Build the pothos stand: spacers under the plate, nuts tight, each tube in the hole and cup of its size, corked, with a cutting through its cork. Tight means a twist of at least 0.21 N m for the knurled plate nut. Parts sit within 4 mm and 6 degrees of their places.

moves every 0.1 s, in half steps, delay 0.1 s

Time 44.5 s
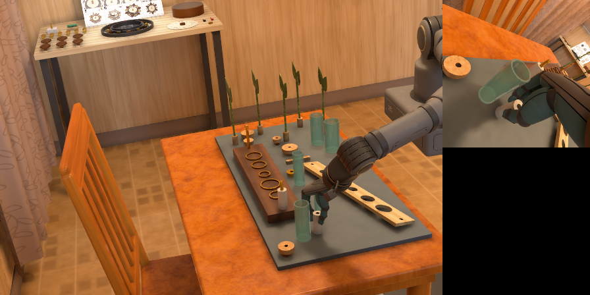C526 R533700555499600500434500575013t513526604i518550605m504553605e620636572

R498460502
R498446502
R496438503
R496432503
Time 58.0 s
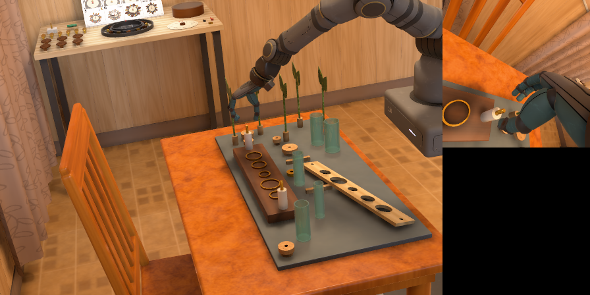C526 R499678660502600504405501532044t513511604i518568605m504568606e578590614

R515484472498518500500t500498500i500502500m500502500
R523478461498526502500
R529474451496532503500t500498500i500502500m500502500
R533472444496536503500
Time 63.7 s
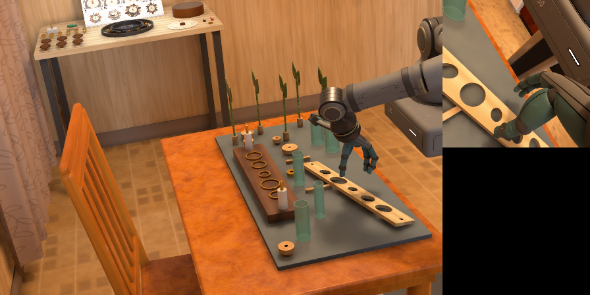C526 R563695596484598493588517545065t512500605i518578605m504578605e622620572

R496518501
hold
R498502500
hold
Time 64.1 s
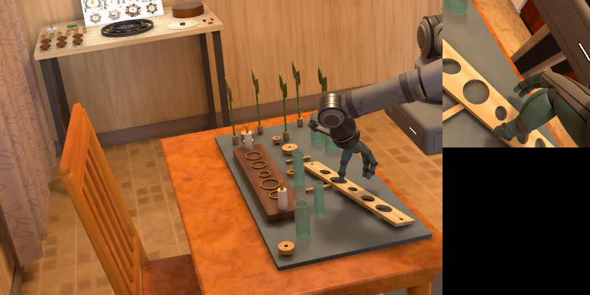C526 R562699596484598493587518545065t512500605i518578605m504578605e621622571

hold
R498502502
R498506500
R496510501
R496514499498500498500
R494516499
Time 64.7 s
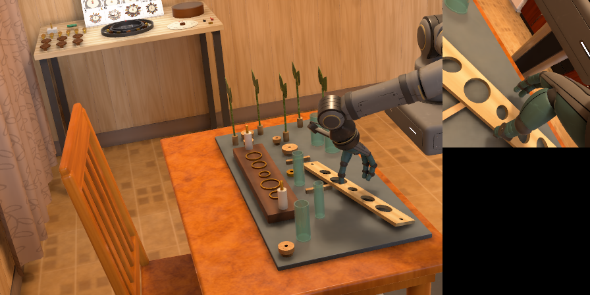C526 R562700595484598493587518545065t512500605i518578605m504578605e620623571

R494520499
R496520499
R498520498
R498516500
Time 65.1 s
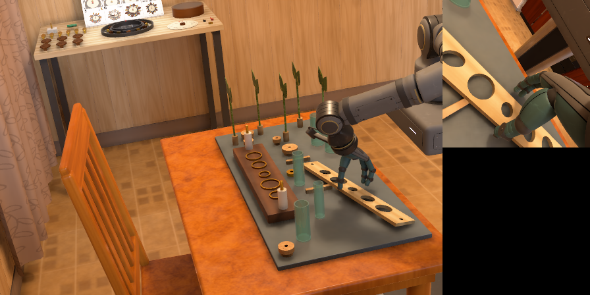C526 R561703595485598492588517545065t512500605i518578605m504578605e618624572

R496512501
R496508503
hold
R498502502
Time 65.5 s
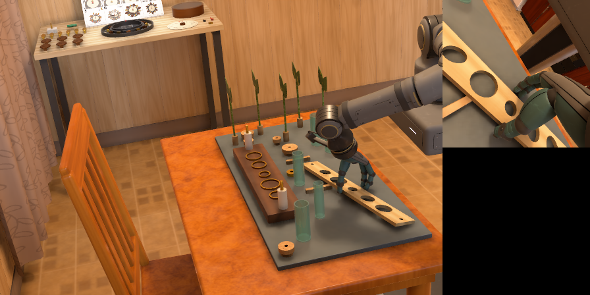C526 R561706595485598492588517545065t512500605i518578605m504578605e618625572

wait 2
R498500500
R498502500
R498504500
R498504502
R498506502
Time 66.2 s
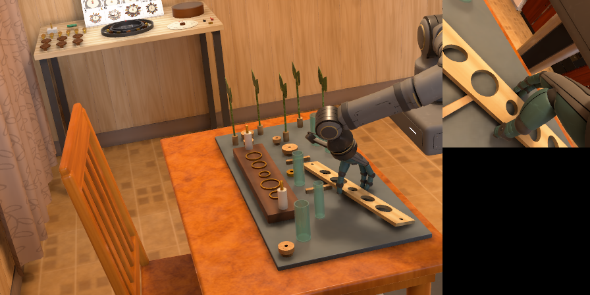C526 R561706595485598492588517545065t512500605i518578605m504578605e617626572

R498508502
hold
Rm500501501
Ri500501500
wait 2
Rt500505500i500494500m500495500
hold
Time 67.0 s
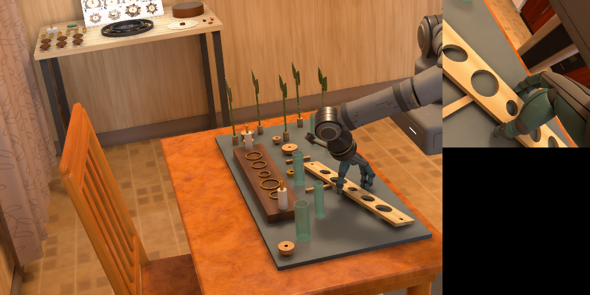C526 R561706595486599492588516545064t512500605i518577605m503578605e617626572

R496508501t500505500i500494500m500495500
Rt500499500i500493501m500495501
Rt500499500m500495501
Rm500500501
Ri500494500
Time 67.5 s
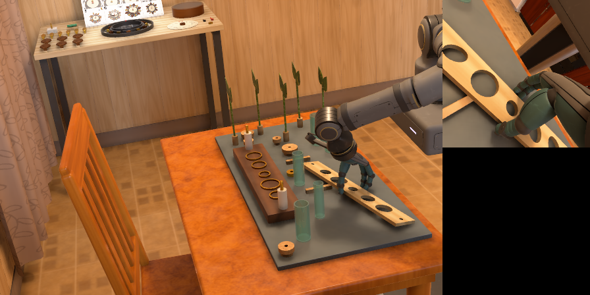C526 R561706595486599493588516545059t512503605i518576605m503573606e617626572

Ri500495500
hold
Ri500495500m500499500
Ri500494500m500499500
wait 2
R496504499
hold
R496500499t500501500i500499500
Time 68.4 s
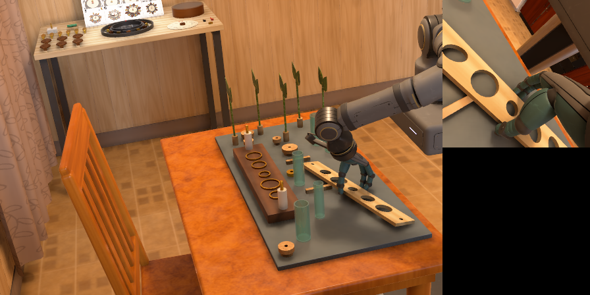C526 R561706595486599492588516545057t512503604i518573605m503574605e617626572

R498498500t501514500i500492500m500495500
R498494500t502527497i499484499m500490499
R500490502t502535493i499477496m500488498
R500486502e508500498
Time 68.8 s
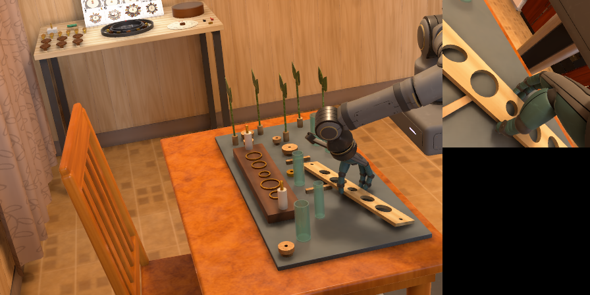C526 R561706595485599492588517545053t513506605i518571605m503572605e617625572

R502484502t502535492i500475495m500487498
R502484502
R503482504
R501484504
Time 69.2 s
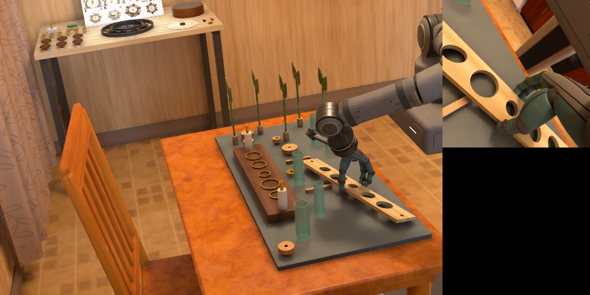C526 R561703595485598492588518545052t512507605i518571605m503571605e618625572

R499486504
R498490502
hold
hold
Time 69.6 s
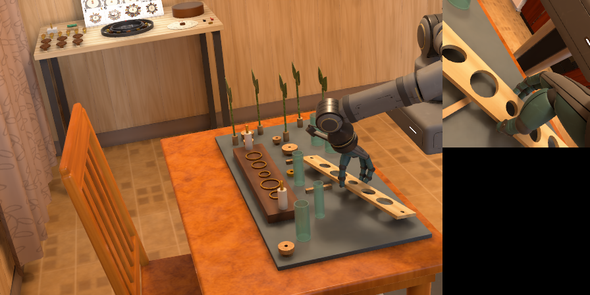C526 R561701595485598492588517545052t512507605i518571605m503571605e619624572

hold
R498496500
R498492500
R496484503502500498500
R496478503503500495500
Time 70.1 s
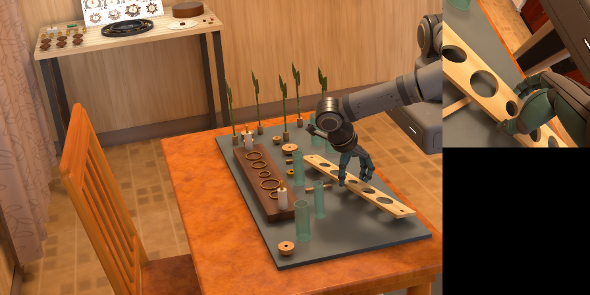C526 R561700595485598492588517545052t512507605i518571605m503571605e619623572

R496472503505500493500
R496466501504500491500
R496458499506500489500
R496450499505500487500e486490503
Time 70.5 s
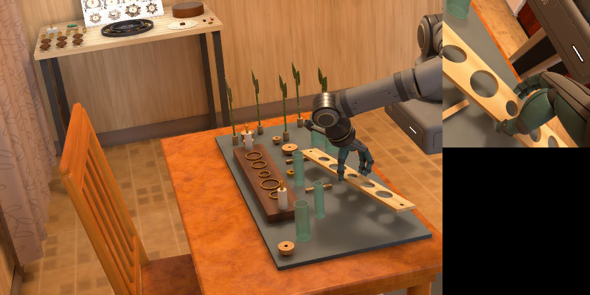C526 R561696595489599494588513545052t512507605i518571605m503571605e618622572

R496446501505500487500e487484505
R497444505505500487500e483476506
R493446506507498486500e476460511
R487448505508496488500e470454514
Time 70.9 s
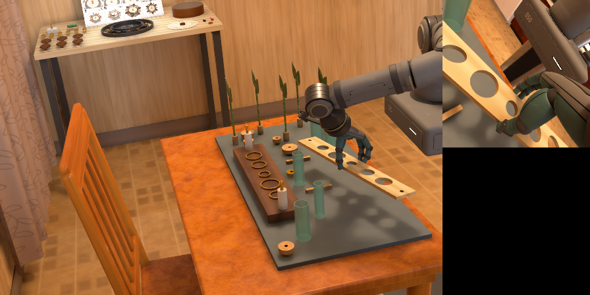C526 R560686595497600498589504546052t512507605i518571605m503571605e615619572

R476456505506492489500e465458517
R468462504504488491500e466472515
R457468511503482493500e462490512
R446476515503478495500
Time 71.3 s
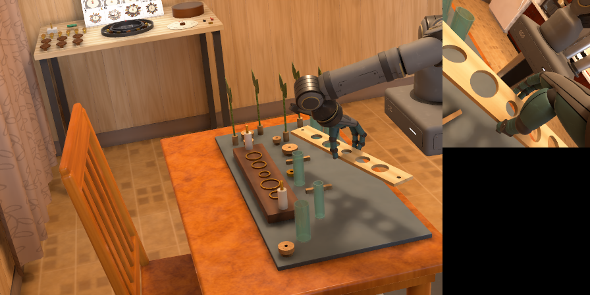C526 R557679596503600501586497550052t512506605i518571605m503571605e610612575

R437484521502474498500
R432490526502470500500
R430496527500466500500
R430498525500466500500
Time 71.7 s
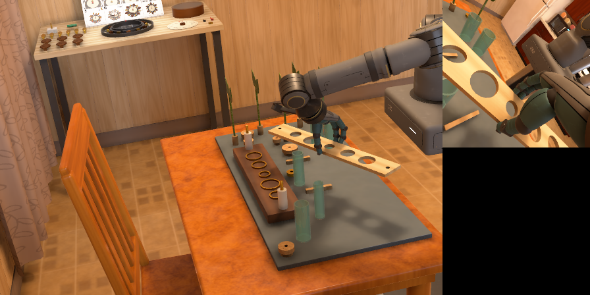C526 R546676599504600503577494563052t512506605i518571605m503571605e602612577

R435500522500466500500
R441498520500466500500
R453498518498464502500t504535492m501487498
R460496516498464502500
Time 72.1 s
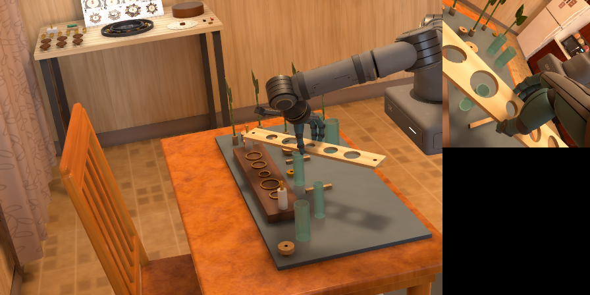C526 R535676603504600504562494578052t512506605i518571605m503571605e596615580

R470496512500464502500
R478496511500464500500
R484498509500464500500e518504490
R487500509500464500500
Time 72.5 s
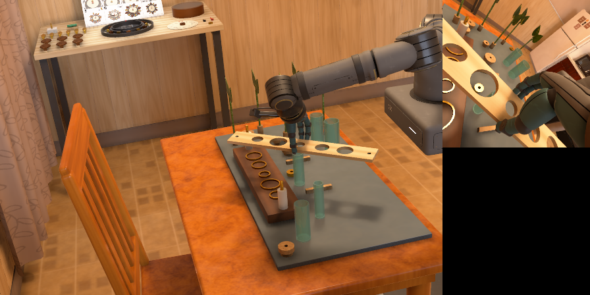C526 R530676604503600505544494590052t513506605i518570605m504571605e596615580

R489500508500464500500
R489498508500464500500
R489498508500464500500
R487498509500464502500
